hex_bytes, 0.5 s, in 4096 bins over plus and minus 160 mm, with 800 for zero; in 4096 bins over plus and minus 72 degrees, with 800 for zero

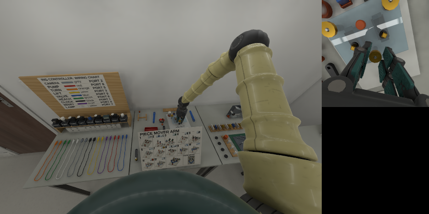R 176 783 611, 0 100 0, 88 0 -48, 27. Base. Head -5 45. Camera 854, 0 71 71, 100 0 0

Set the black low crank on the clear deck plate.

7F37F97978007FF804B9A800800800800800
